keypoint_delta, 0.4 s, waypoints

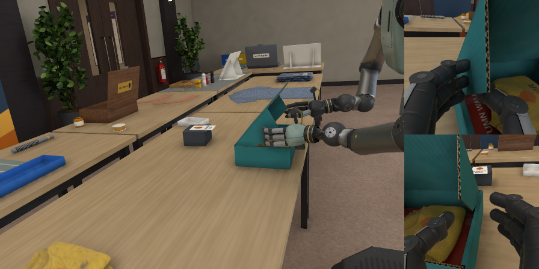R 354 346 1311, -97 15 17, 17 0 98, 45, tips 0 -31 145, 23 31 147, 0 31 147, -23 42 147. L 207 347 1055, -76 12 64, 64 -1 77, 0, tips 0 6 145, 23 -10 146, 0 -10 147, -23 -15 143. Base. Camera 480, -3 30 96, 100 9 0

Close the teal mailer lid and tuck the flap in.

R528485584516511416481511471t500485500i500513500m500513500r500514500 L500502502504505503498505497t500473482i500517494m500520490r500500500 B500500500
